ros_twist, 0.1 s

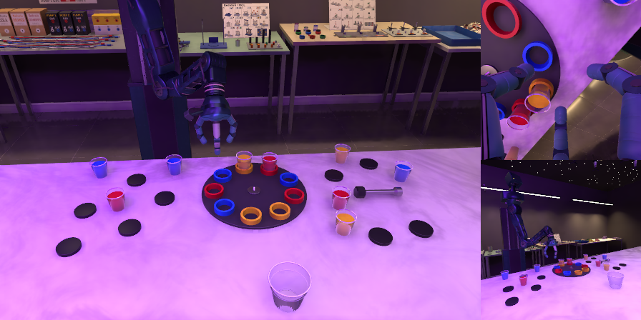R 399 212 113, 1 0 -100, -100 4 -1, 75, tips 0 -46 152, 39 23 152, -40 23 152. Base. Camera 1371 156 671, -83 11 -54, 13 99 0

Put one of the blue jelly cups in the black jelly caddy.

twist: {linear: {x: -0.024, y: -0.216, z: 0.002}, angular: {x: 0.03, y: -0.01, z: -0.49}}
gripper: {position: 0.075}
thumb: {thumb_x: 0.000, thumb_y: 0.000, thumb_z: 0.000}
index: {index_x: 0.000, index_y: 0.000, index_z: 0.000}
middle: {middle_x: 0.000, middle_y: 0.000, middle_z: 0.000}
cmd_vel: {linear: {x: 0.000, y: 0.000}, angular: {z: 0.00}}
